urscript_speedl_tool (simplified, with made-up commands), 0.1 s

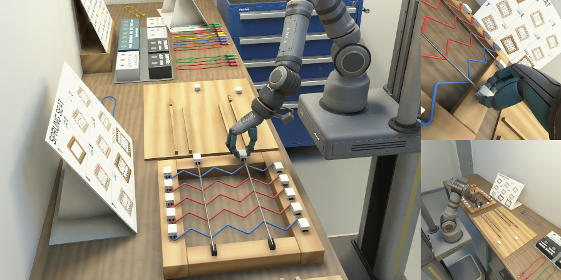R 70 689 1097, -1 100 -2, -99 -1 -16, 15, tips 13 26 105, 20 53 105, 5 53 105. Base. Camera 743, -1 51 86, 100 2 0

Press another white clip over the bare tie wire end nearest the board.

speedl(in_tool([-0.066, 0.028, -0.062, 0.00, 0.00, 0.00]), a=5)
rq_move(202)
set_thumb([0.000, 0.000, 0.000])
set_index([0.006, 0.014, 0.002])
set_middle([-0.003, 0.014, 0.005])
set_base([0.000, 0.000, 0.00])
